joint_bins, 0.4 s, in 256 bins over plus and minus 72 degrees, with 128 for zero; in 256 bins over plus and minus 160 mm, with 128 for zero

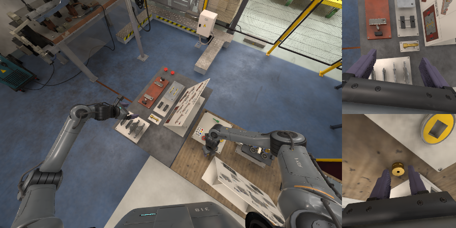R joints 46 43 -104 88 -62 -20 -59, 226 -287 18, -33 -8 -94, 24 -97 0, 39. L joints 24 45 -27 99 -66 -25 -128, 524 229 249, 37 -41 -84, -77 -64 -3, 94. Torso joints 683. Camera 216 -4 932, 36 -3 -93, -8 -100 0

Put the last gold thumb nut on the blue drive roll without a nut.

127 127 128 126 130 128 127 106 128 128 128 128 128 128 128 255 128
